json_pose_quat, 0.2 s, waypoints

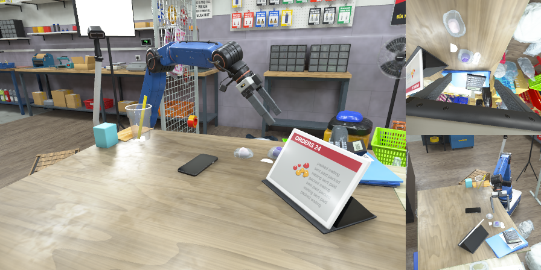R 601 -976 136, 45 -48 -75, 73 68 0, 128. Camera 18 -1707 387, 36 87 -33, 92 -39 -2
{"arm": {"position": [0.601, -0.976, 0.136], "rotation": [0.321, 0.375, 0.858, -0.141], "gripper": 0.128}}

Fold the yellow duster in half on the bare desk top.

{"arm": {"position": [0.550, -0.935, 0.150], "rotation": [0.295, 0.379, 0.868, -0.126]}}
